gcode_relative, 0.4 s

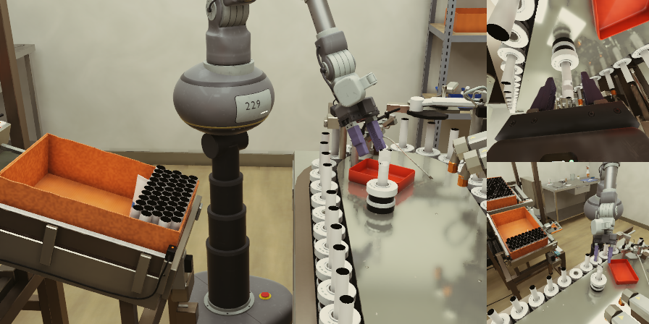R 659 -61 145, 58 -5 -82, 9 100 0, 50. Camera 1456 -1140 641, -71 60 -38, 65 76 -1

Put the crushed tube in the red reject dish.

G91 G1 X24.1 Y-4.9 Z-34.1
